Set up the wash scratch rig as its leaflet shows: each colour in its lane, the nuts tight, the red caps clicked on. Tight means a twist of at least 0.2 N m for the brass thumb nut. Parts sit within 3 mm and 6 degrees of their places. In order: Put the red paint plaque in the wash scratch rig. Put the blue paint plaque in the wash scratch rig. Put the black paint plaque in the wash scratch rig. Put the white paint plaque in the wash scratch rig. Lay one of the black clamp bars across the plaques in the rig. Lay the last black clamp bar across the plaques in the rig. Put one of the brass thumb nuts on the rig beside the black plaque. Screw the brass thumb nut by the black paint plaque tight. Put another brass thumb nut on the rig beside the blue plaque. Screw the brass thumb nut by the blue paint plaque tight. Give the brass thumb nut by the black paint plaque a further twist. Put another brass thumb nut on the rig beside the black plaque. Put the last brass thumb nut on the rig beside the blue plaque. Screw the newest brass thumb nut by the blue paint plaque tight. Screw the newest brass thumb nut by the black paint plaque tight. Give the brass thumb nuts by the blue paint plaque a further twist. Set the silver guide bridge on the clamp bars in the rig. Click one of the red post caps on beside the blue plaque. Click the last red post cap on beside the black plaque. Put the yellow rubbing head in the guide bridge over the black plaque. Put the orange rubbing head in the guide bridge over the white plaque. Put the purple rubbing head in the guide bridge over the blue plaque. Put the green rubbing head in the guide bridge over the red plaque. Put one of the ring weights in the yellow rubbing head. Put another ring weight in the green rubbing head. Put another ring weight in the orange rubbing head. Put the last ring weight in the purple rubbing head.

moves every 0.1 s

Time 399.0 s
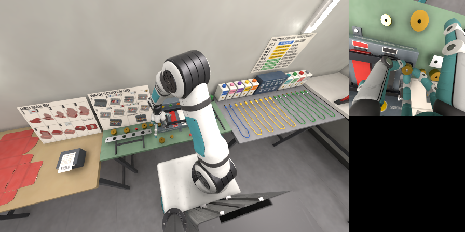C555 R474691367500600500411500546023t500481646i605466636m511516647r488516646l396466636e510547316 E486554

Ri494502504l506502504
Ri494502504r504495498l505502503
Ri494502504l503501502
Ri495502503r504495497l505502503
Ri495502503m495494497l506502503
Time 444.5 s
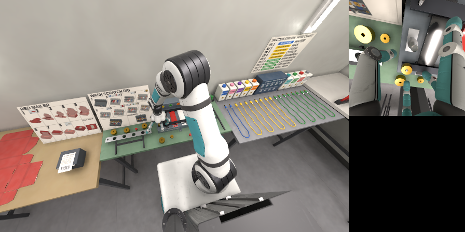C555 R474691366500600500587500450081t500451646i609465633m528539647r471539646l390464632e510547316 E486554

Ri504499496
Ri503499497
hold
Ri504498496l496499496
hold
Ri503499497
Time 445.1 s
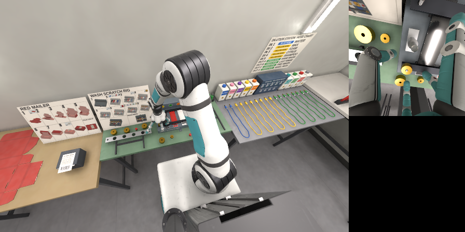C555 R474691366500600500587500450081t500451646i613463629m528539647r471539646l389464631e510547316 E486554

Ri501500499l497499497
hold
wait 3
R501499500500494500500
R501499500500483500500
R501499499500476500500
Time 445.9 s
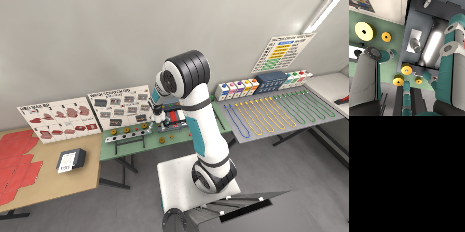C555 R474691367500600500592500461081t500451646i611464631m528539647r471539646l388464631e510547316 E486554

R501499499500474500500i502499498
R501499499500474501500
R501499499500474501500
R501499500500474500500
R501499500500474500500
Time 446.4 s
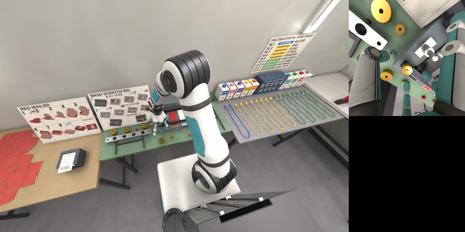C555 R473691367499600500600501509081t500451646i613463629m528539647r471539646l388464630e510547316 E486554

R501499499500474500500
R502499499500474500500
R501499499500474500500
R501499500500474501500
R501499500500474501500
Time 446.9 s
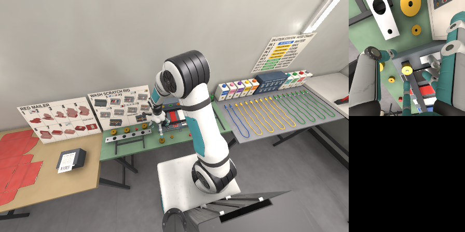C555 R473691366500600499586501552081t500451646i613463629m528539647r471539646l388464630e510547316 E486554

R502499499500474500500
R501499499500474500500
R501499499500474500500
R501499499500474500500
R501499499500473500500
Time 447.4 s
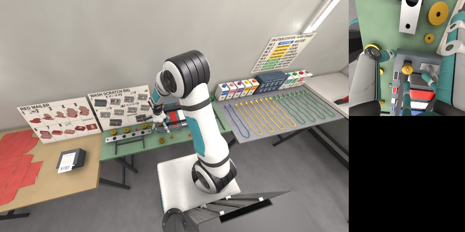C555 R474691366500600499547501588081t500451646i613463629m523543646r471539646l388464630e510547316 E486554

R500499500500510500500m503497500
Rm508495500
Rm506496500
Rm504498500
R501499499
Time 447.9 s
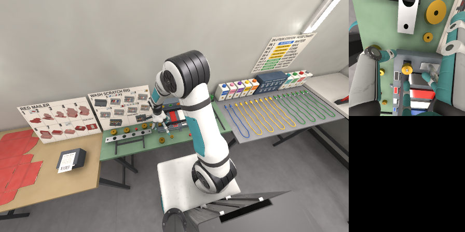C555 R474691367500600499555501584081t500451646i613463629m526541646r471539646l388464630e510548316 E486554

R501499499500504500500m504497500
R500499499500511500500
R500499499500517500500m503498500
R501499500500519500500
R502499500500519500500m499501500
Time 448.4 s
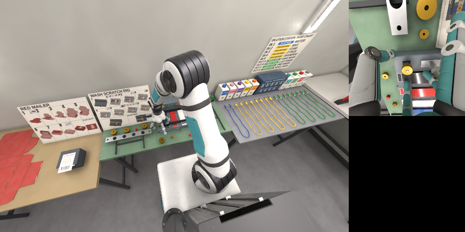C555 R474691367500600499572501570081t500451646i613463629m530538646r471539646l388464630e510548316 E486554

R502499500500519500500m498501500
R501499500500515500500
hold
hold
hold
Rt500503500m498498500r502498500l499499499
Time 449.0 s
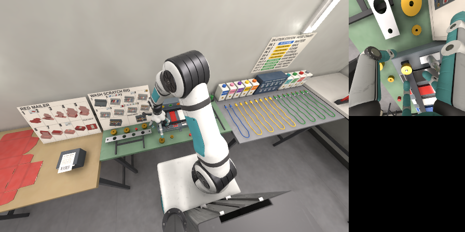C555 R474691367500600499584501554081t500451646i613463629m529539646r471539646l388464630e510548316 E486554

Rt500505500m497496500r503496500
hold
Rt500505500m497496500r503496500l499500499
Rt500505500m497496500r503496500
Rt500505500
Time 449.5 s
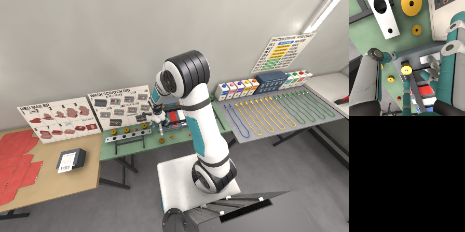C555 R474691367500600499584501554068t500458646i613463629m525534646r475534646l388464630e510548317 E486554

Rt500505500m497497500r503496500
Rt500505500m497497500r503497500
Rt500505500m497497500r503496500
Rt500505500m498496500r503496500
Rt500505500m498496500
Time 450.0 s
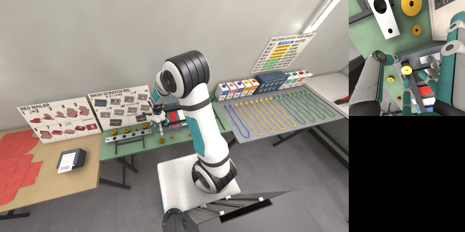C555 R474691367500600499584501554055t500466646i613463629m521530646r479529646l389464631e510548316 E486554

Rt500505500m498496500r503496500
Rt500505500m497497500r503496500
Rt500505500m497497500
Rt500505500m497497500r503496500
Rt500505500m498496500r503496500
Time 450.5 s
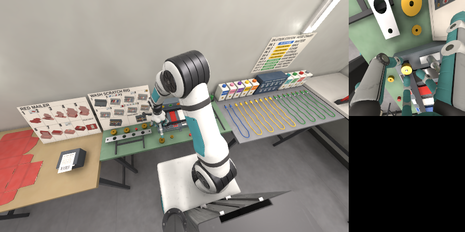C555 R474691367500600499584501554042t500473646i613463629m518525646r483524646l389464631e510548317 E486554

Rt500505500m498496500r503496500
Rt500505500m498496500r503496500
Rt500505500m497496500r503496500
Rt500505500r503496500
Rt500499500m497496500r503496500
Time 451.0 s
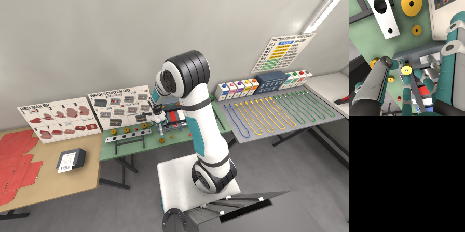C555 R474691367500600499584501554029t500480647i613463629m515519646r487518647l389464631e510548316 E486554

Rt500499500m497496500r503496500
Rm497496500r503496500
Rm497496500r500499500
Rm497496500
Rt500503499m499499499r502497499
Rt500507497i498501502m497496497r505494497l501500500
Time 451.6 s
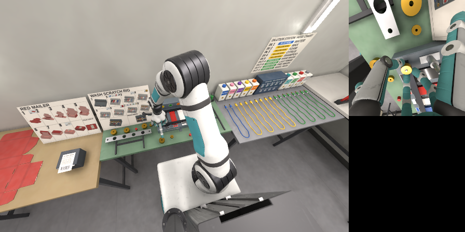C555 R474691367500600499584501554024t500479647i613463629m511515647r488515647l389464631e510548316 E486554

Rt500508496i494502506m496495496r506493496l504501504
Rt500508496i493503506l507502506
Ri493502506l506502505
R501499499i493502505l506502504
Ri496501503l505502503
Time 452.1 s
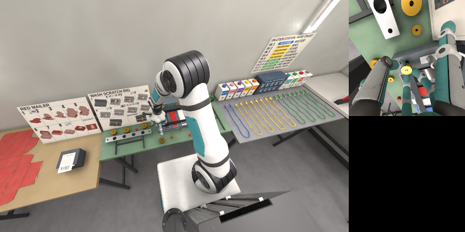C555 R474691367500600499584501554022t500480646i603467638m511515646r489515647l397466638e510548316 E486554

hold
Rl506502504
Ri501500499l507502504
hold
hold
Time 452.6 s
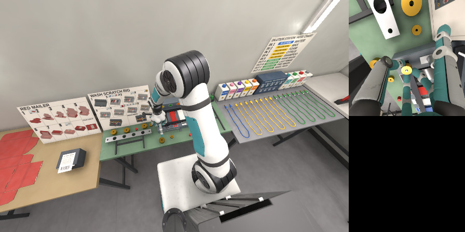C555 R474691367500600499584501554022t500480646i597468642m511515646r489515647l406469643e510548316 E486554

Rl504501502
hold
Rl504501502
hold
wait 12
R501499499500509501500
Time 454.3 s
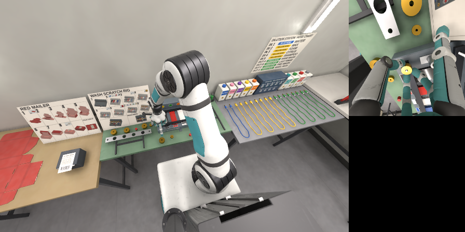C555 R474691367500600499585501552022t500480646i596469643m511515646r489515647l411471645e510548316 E486554

R501499499500525501500
R501499499500535500500
R501499499500539500500
R501499499500539500500t500509496m494495496r504492496
R502499499500539500500m493494496r504491496
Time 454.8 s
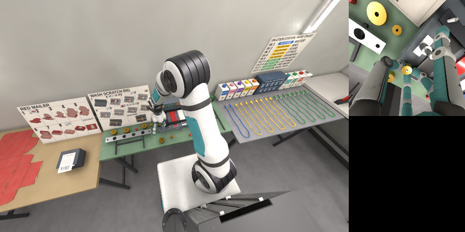C555 R474691367499600499599501488022t500480646i596469643m512515646r490515647l411471645e510547316 E486554

R501499499500530500500t500510495r504491495
R501499499500514500500
Rt500509496m495495497r504492496
Rt500507497m495496497r503494497
R501499500501500500500
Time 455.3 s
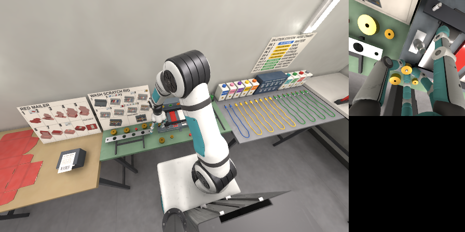C555 R474691367499600499595501469022t500480647i596469643m512515646r490515647l411471645e510547316 E486554

Rr503493497
R501499499500500500500
Rt500504498i502499499m498498498r502496498
Rt500500499i501500500m500499500r500500499
Rt500499500m500501500r500501500
Rm500501500r499501500
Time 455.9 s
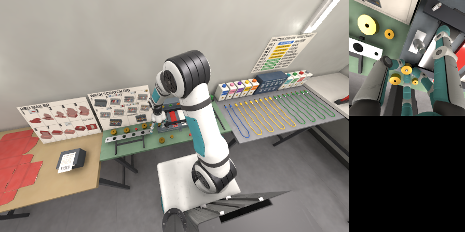C555 R474691367499600500595501469024t500479647i596469643m512515647r489516647l411471645e510547316 E486554

Rt500499500m500501500
Rt500499500i502499499m501501500r499501500l498500499
Rt500495500i505498497m503504500r496505500l494498497
Rt500492500i510497493m504507500r494507500l487496492
Rt500490500i513496490m506509500r493509500l485495490
Rt500489500m507510500r493509500l487496491
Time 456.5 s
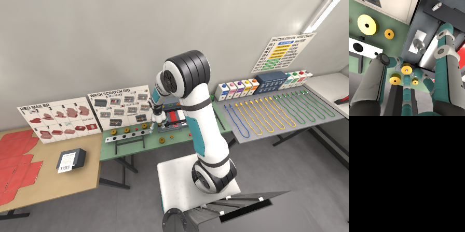C555 R474691367499600500595501469040t500471647i602467639m516522647r484522647l401468639e510547316 E486554

Rt500489500i506498495m507510500r493510500l489497492
Rt500489500i504498497m507510500r493510500l493498494
Rt500489500i504498497m507510500r493510500l494498495
Rt500490500m506509500r494509500
Rt500494500i505499496
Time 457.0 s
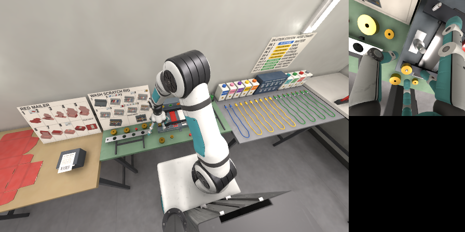C555 R474691367499600500595501469074t500454647i608465633m526536647r474536647l388464630e510547316 E486554

hold
hold
Ri502499498
hold
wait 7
R501498500500494500500
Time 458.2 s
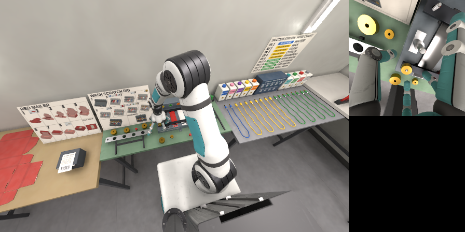C555 R474691367499600500595501469081t500452647i612463630m528539647r472539647l387463629e510547316 E486554

R501496500500487500500
R502495500500485500500
R502495499500485500500
R501496499500484500500
R501496500500484500500
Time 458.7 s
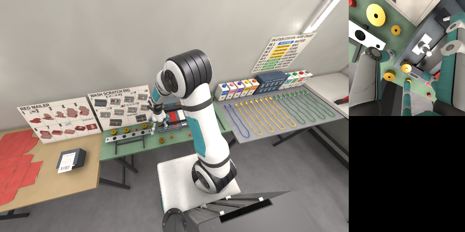C555 R474689367500600499600500495081t500452647i612463630m528539647r472539647l387463629e510547315 E486554

R501496500500485500500
R501496499501485500500
R500496498501485500500
R500496499500485500500
R500496500500485500500
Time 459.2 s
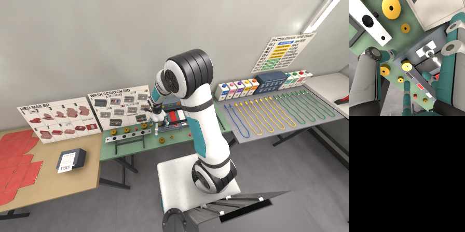C555 R474688367500600500597500524081t500452647i612463630m528539647r472539647l387463629e511546314 E486554

R501496500500485500500
R501496499500485500500
R502496499500486500500
R502497499500491500500
R501499499
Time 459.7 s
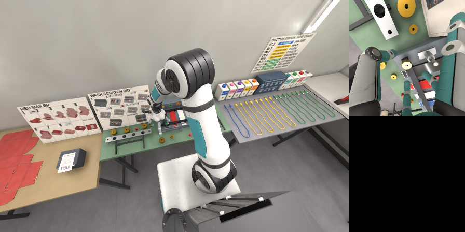C555 R474686367500600500588500548081t500452647i612463630m528539647r472539647l387463629e511545313 E486554

hold
hold
Rt500490500i502499498m498497500r502496500l498499498
Ri498501502m499498501r501498501l506502505
Rt500490500i494502505m498498501r501498501l506502505
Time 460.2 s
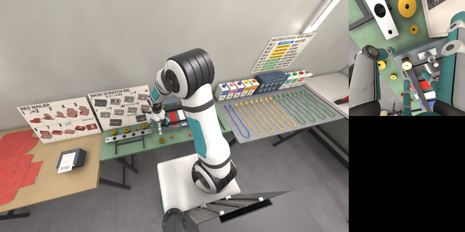C555 R473686367500600500588500548083t500445647i613463629m527537647r473537647l387463629e511545314 E486554

Rt500490500i494502505m496494499r504494499
Rt500490500i494502505l506502505
Rt500490499i494502505m496494499r504494499l506502505
Rt500490498i494502504m496495498r504495498l506502504
Rt500490498i494502504m496495498r504495498l506502504
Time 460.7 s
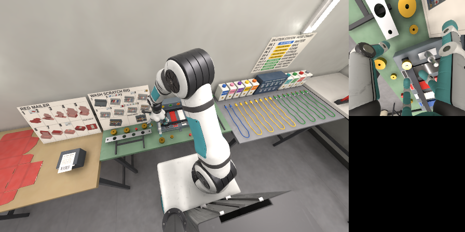C555 R473686367500600500588500548081t500429646i602467638m522530645r478530646l398467638e511545314 E486554

Rt500492499i494502504m496495498r504495498l506502504
Rt500494499i494502504m496495498r504495498l506502504
Rt500496500i494502504m496495498r504495498l506502504
Rt500496500i494502504m496495498r504495498l506502504
Ri493502504m497495497r504495497l507502504
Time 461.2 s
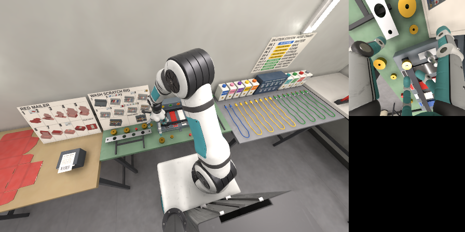C555 R473686367500600500588500548075t500420645i594469643m516523643r484523643l406470643e511545314 E486554

Rt500497500i493502503m497495498r503495498l507502503
Rt500496499i493502503m497495497r503495497l507502503
Rt500496500i493502503m496495497r503495497l507502503
Ri493502503m496495497r504495497l507502503
Rt500497500i493502503m497495497r504495497l507502503
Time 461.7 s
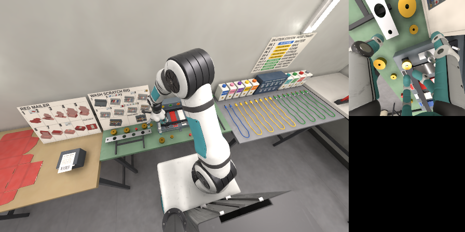C555 R473686367500600500588500548067t500415645i584472648m511516638r488516639l417473648e511545314 E486554

Rt500496500i493502503m497495497r503495497l507503503
Rt500496499i493503502m497495496r503495496l507503502
Rt500496499i493503502m497496496r503495496l507503502
Rt500496499i493503502m497496497r503496497l507502502
Ri493502502m497496496r503496496l507502502
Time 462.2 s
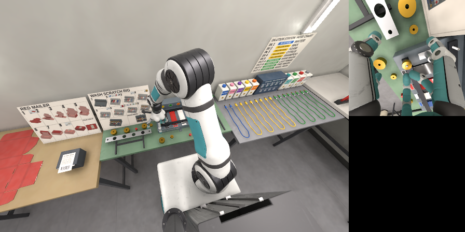C555 R473686367500600500588500548061t500409644i575476651m508510634r492510634l426476651e511545314 E486554

Rt500497499i493502502m497496496r503496496l507502502
Rt500497499i493502502m497496496r503496496l507502501
Rt500497499i493502501m496496496r504496496l507502501
Rt500497499i493502501m496497496r504497496l507502501
Rt500497499i493502501m496497496r505497496l507502501
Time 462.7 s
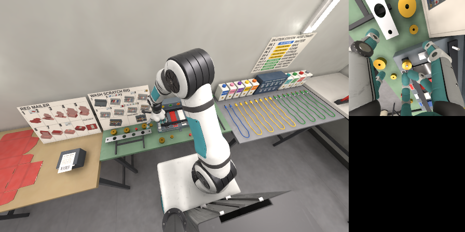C555 R473686367500600500588500548059t500404642i564479653m507505630r493504630l436479653e511545314 E486554

Ri493502501m495497496r505498496l507502501
Rt500498499i493502501m495497496r505498496l507502501
Rt500498499i493502501r505498496l507502500
Rm495498496l506502500
Ri496501500m495498496r506498496
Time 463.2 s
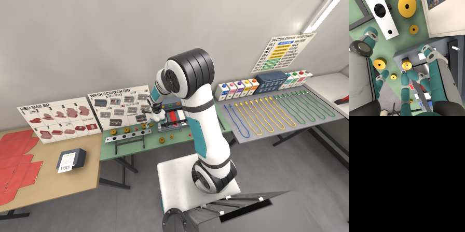C555 R473686367500600500588500548059t500401641i556482654m506504629r494502628l445482654e511545314 E486554

Rt500499500l504502500
Rt500499500m495498496r506498496
Rt500499500i499501500m495498496r506498496
Rt500498499l502501499
Rt500497499i499501500m495498496r506498496
Rr506498496l502500499
Rt500498499l503501499
Rt500497499m494499496r506498496
Rm494499496l503501499
Rt500497499l503501499
Rt500495497r506499496l503501499
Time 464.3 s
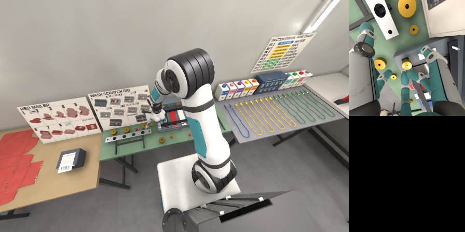C555 R473686367500600500588500548062t500394639i553483654m507502626r496499626l454485652e511545314 E486554

Rt500494496m494499496l503501499
Rr506499496l503501499
Rr506499496l503501499
Rm494499496r506499496l503501499
hold
Rr506499496l502501499
Rm494499496r506499496l502501499
hold
Rr506499496l502500499
Rm494499496r506499496l502500499
Rl502500499
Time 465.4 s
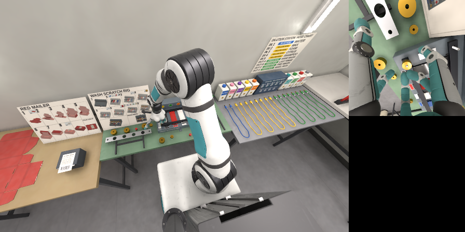C555 R473686367500600500588500548066t500388635i553483654m507501625r496499624l463488648e511545314 E486554

Rr506499496l502501499
Rm494499496l502501499
Rt500512507i529490494m507515512r494514511l469490502
Rt500539512i560480475m534550521r469547522l430477487
R502498499501500499500m530544520r465552521
R502498499501500498500t500525504m525540510r471542511l458486483
R501498499501500497500t500504500m516527501r480530502l484495489
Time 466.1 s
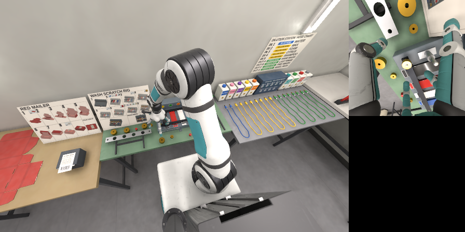C555 R474686367502600501588498548109t500426647i609464633m535544647r466545647l398467638e511545313 E486554

R500498499502500497500t500494500m512520500r487520500l492498493
R500498499503500496500t500490500m511516500r489516500l492498493
R501498499503500495500t500489500m508512499r492511499
R501497500502500495500t500490500m507510499r493509499
R501497499502500495500t500493499
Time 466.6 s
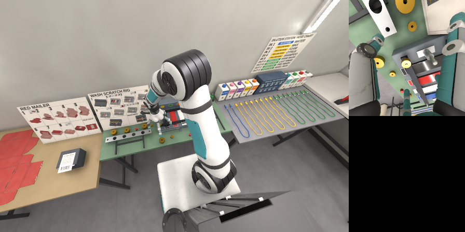C555 R474685367510599505587489547157t500413647i612463630m551570647r449569647l388464630e509545312 E486554

R502497499503500495500t500497500m502503500
R502497500503500495500r500501500
R501497500503500495500
R500497500503500495500
R500497499503500495500
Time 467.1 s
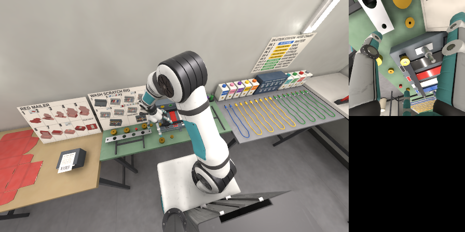C555 R474684367519598510586478546158t500410647i612463630m553573647r447573646l387464629e507546311 E486554

R501498499503500495500
R501498499503500496500
R501498499502500496500
R501498499501500497500
R501499500501500498500
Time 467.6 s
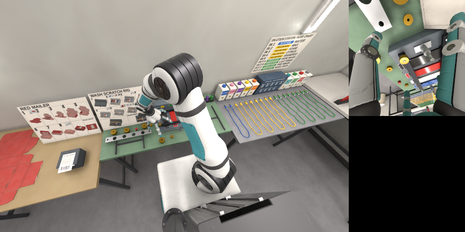C555 R474684367527595514584470545158t500410647i612463630m553573647r447573646l387464629e504547310 E486554

R501499499501500499500
hold
hold
hold
R503499501
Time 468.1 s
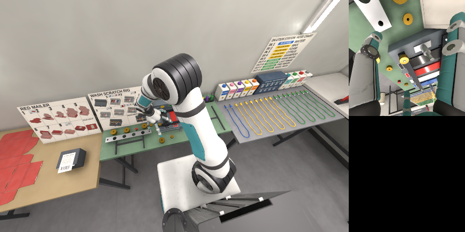C555 R474684367528595515584469545158t500410647i612463630m553573647r447573646l387464629e504547310 E486554

R506499502
R509500503
R512500504
R513500505
R514500506
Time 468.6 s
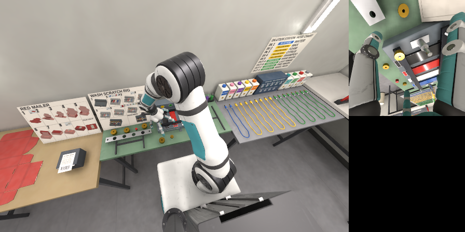C555 R479684370528595515584469545158t500410647i612463630m553573647r447573646l387464629e506546311 E486554

R514500506
R512500506
R510499504
R507499502
R504499501
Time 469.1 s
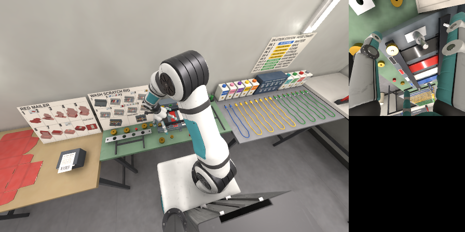C555 R484684372527595515584469545158t500410647i612463630m553573647r447573646l387464629e508546312 E486554

hold
hold
hold
R504498502
R507498504
R508498504
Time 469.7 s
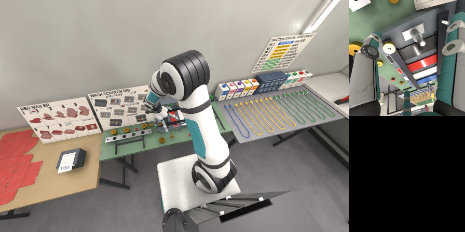C555 R486684374528595515584469545158t500410647i612463630m553573647r447573646l387464629e509546313 E486554

R507499503
R506499502
R505500501
R504500501
R504499500
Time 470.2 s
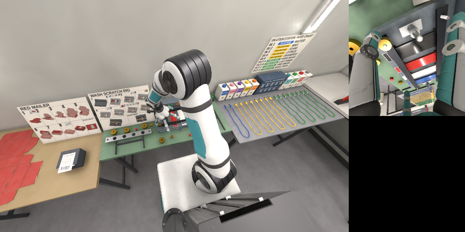C555 R488684375527595515584469545158t500408646i612463630m553573647r447573646l387464629e510546314 E486554

R503499500
R503499500t500503501
hold
Rt500505501
hold
Rt500506502
hold
Rt500507503
hold
Rt500508503
R502499500t500508503
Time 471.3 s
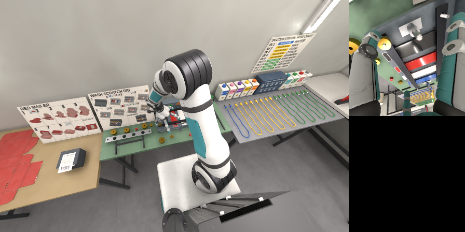C555 R488684375527595515584469545158t500408646i612463630m553573647r447573646l387464629e510546314 E486554

R502499503t500509503
R502499505
R502499507t500510504
R503499507
R504499506t500511504
